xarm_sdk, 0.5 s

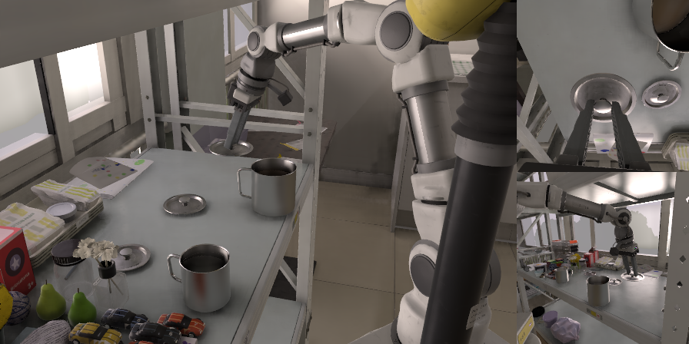R 570 97 110, 27 21 -94, -61 79 0, 25. Camera -330 539 485, 79 -45 -41, -49 -87 0
arm.set_servo_cartesian([570.2, 97.1, 109.7, -179.9, 20.2, -142.3])
arm.set_gripper_position(266)

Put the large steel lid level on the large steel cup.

arm.set_servo_cartesian([505.1, 70.7, 137.3, -180.1, 19.9, -122.2])
arm.set_gripper_position(0)
